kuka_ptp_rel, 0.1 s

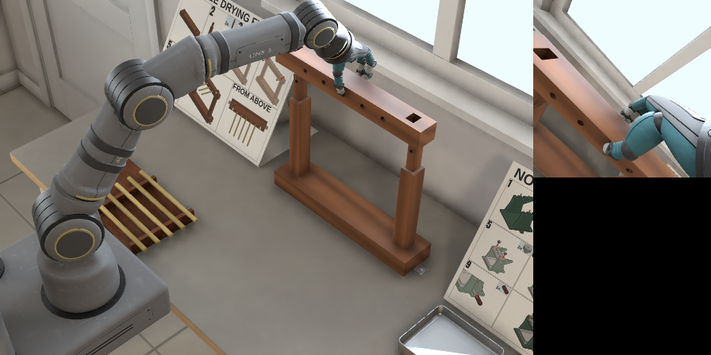R joints 21 27 8 64 8 50 -17, 621 -109 355, 6 1 -100, 100 -1 6, 38, tips 13 12 105, 18 63 105, 4 63 106. Torso joints 550. Base. Camera -356 -970 1280, 49 56 -67, 74 -67 -2

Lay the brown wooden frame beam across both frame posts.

PTP_REL {A1 0.00, A2 0.61, A3 -0.02, A4 -0.68, A5 -0.02, A6 0.09, A7 -0.07}
GRIP(23.6)
